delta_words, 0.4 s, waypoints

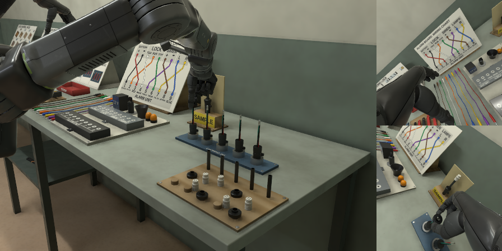R 15 276 1021, -17 99 4, 27 0 96, 11, tips 16 28 124, 15 63 125, 7 45 63, -10 43 56, -22 42 51. L -467 93 1321, 0 100 0, -74 0 -68, 96, tips 15 12 123, 21 -106 124, 4 -106 125, -13 -107 122, -28 -104 102. Base. Camera 1197, 0 32 95, 100 0 0

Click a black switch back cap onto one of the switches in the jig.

R left 1 down 17 near 1 tipaway 0 close 11t501513497i502487496m500500500r500499500l500500500 L right 0 B500500500
